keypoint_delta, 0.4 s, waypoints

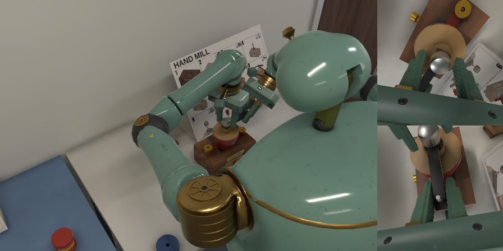R 158 784 862, -58 70 -43, -60 0 80, 17. L 100 757 819, 0 100 0, -81 0 58, 39. Base. Camera 1731, -2 69 73, 100 2 0

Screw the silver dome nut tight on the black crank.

R499500501501499500501499500 L500501501486500452515501546 B500500500
